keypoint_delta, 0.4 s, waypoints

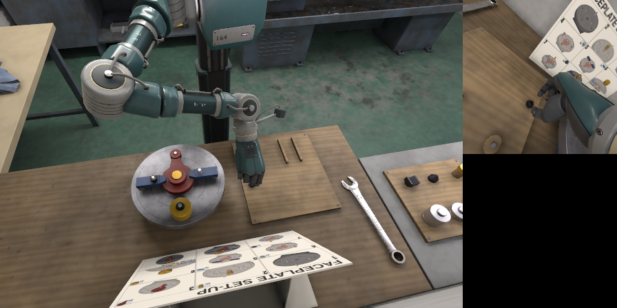R 81 685 403, 0 100 0, 23 0 -97, 15, tips 15 26 124, 15 68 125, 7 43 74, -10 40 66, -22 39 59. Base. Camera 734, 2 82 58, 100 -2 0

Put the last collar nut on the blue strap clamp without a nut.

R500535499500500496499500505t500500500i500500500m500500500r500500500l500500500 B500500500
